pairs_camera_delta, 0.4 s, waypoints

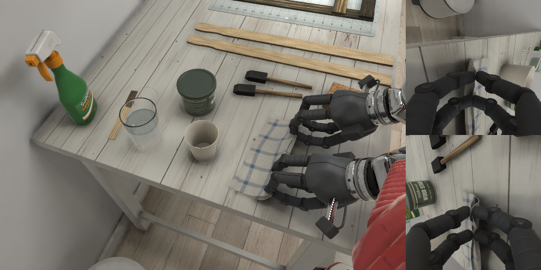R 199 -17 622, -58 17 80, 69 62 37, 0, tips 18 -10 144, 18 5 142, -18 7 143, -18 -8 144. L 135 89 556, -58 17 80, -69 -63 -37, 0, tips 18 9 144, 18 -5 142, -18 -5 143, -18 4 142. Camera 561, -8 -56 -82

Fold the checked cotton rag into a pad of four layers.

R: position x=+16 y=+12 z=+6 rotation rx=+0.1 ry=+0.1 rz=+0.0 thumb thumb_x=+0 thumb_y=+27 thumb_z=-17 index index_x=+0 index_y=-35 index_z=-25 middle middle_x=+0 middle_y=-36 middle_z=-26 ring ring_x=+0 ring_y=+38 ring_z=-28 | L: position x=+16 y=+12 z=+5 rotation rx=-0.1 ry=+0.0 rz=-0.1 thumb thumb_x=+0 thumb_y=-28 thumb_z=-18 index index_x=+0 index_y=+34 index_z=-26 middle middle_x=+0 middle_y=+35 middle_z=-26 ring ring_x=+0 ring_y=-32 ring_z=-24
